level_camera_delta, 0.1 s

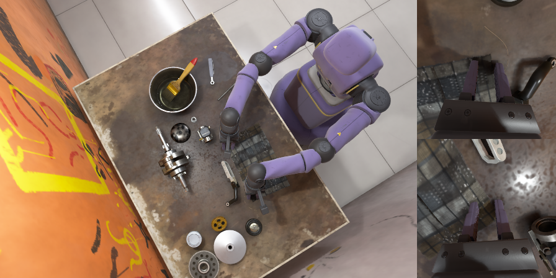R 60 1169 187, 1 91 -41, -100 -1 -3, 23. L 151 1170 2, 4 91 -41, -99 -1 -12, 24. Camera 1185, -1 98 18, 100 1 0

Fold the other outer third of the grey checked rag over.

R501503500500500500497 L501503501500500500497
